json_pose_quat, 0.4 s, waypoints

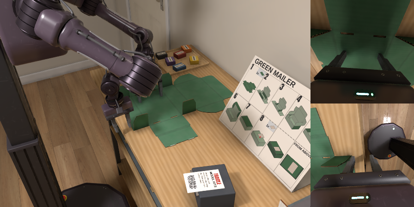R 266 -113 44, 9 0 -100, -100 -1 -9, 44. L 454 67 17, 0 -17 -98, 100 1 0, 96. Base. Camera 67 -1075 860, 27 76 -59, 92 -38 -6
{"right": {"position": [0.266, -0.113, 0.044], "rotation": [0.030, -0.711, 0.701, -0.033], "gripper": 0.044}, "left": {"position": [0.454, 0.067, 0.017], "rotation": [0.062, 0.700, 0.709, -0.061], "gripper": 0.096}, "base": [0.000, 0.000, 0.000]}

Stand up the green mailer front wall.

{"right": {"position": [0.271, -0.112, 0.043], "rotation": [0.031, -0.711, 0.701, -0.033]}, "left": {"position": [0.453, 0.069, 0.006]}}
